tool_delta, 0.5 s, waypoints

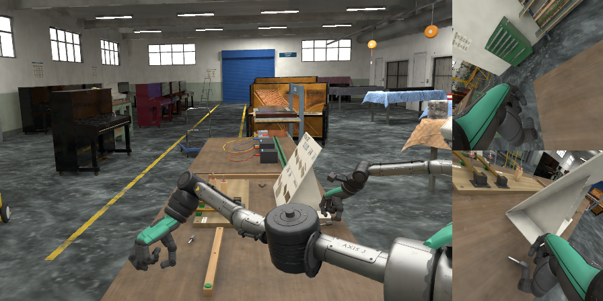R 350 507 1360, -15 99 -6, -37 0 93, 15, tips 17 26 106, 17 68 107, 6 43 74, -10 40 66, -22 39 60. L -179 451 891, 4 98 -18, 97 0 23, 16, tips 17 -25 106, 17 -68 107, 6 -44 74, -10 -40 66, -22 -39 60. Base. Camera 1376, 0 18 98, 100 2 0

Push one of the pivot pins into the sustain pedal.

R498500518t500500500i500500500m500500500r500500500l500500500 L500500500500500500501t500500501i500500500m500500500r500500500l500500500 B500500500
